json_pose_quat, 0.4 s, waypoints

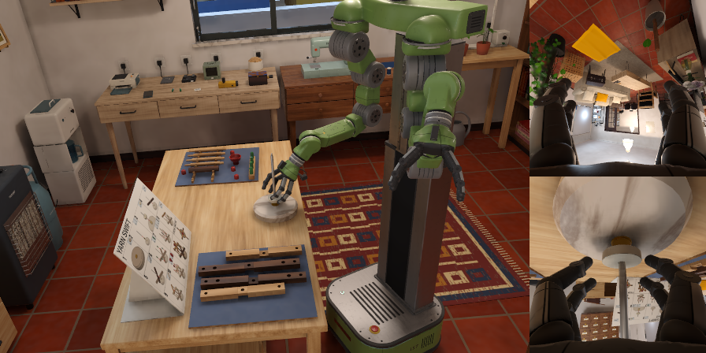R 455 -166 79, 69 -3 -73, 5 100 0, 73, tips 18 -43 147, 18 47 147, -18 43 146, -18 -42 147. L 393 576 470, 54 47 -70, -65 76 0, 126, tips 18 74 147, 18 -74 147, -18 -74 147, -18 74 147. Base. Camera 1060 1239 1032, -33 -80 -50, -91 42 -7
{"right": {"position": [0.455, -0.166, 0.079], "rotation": [0.370, 0.023, 0.929, -0.009], "gripper": 0.073, "thumb": [0.018, -0.043, 0.147], "index": [0.018, 0.047, 0.147], "middle": [-0.018, 0.043, 0.146], "ring": [-0.018, -0.042, 0.147]}, "left": {"position": [0.393, 0.576, 0.470], "rotation": [0.365, -0.321, 0.863, 0.134], "gripper": 0.126, "thumb": [0.018, 0.074, 0.147], "index": [0.018, -0.074, 0.147], "middle": [-0.018, -0.074, 0.147], "ring": [-0.018, 0.074, 0.147]}, "base": [0.000, 0.000, 0.000]}

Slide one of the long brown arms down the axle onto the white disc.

{"right": {"position": [0.409, -0.169, 0.098], "rotation": [0.360, 0.033, 0.932, -0.021], "gripper": 0.070, "thumb": [0.018, -0.042, 0.147], "index": [0.018, 0.043, 0.146], "ring": [-0.018, -0.043, 0.147]}}
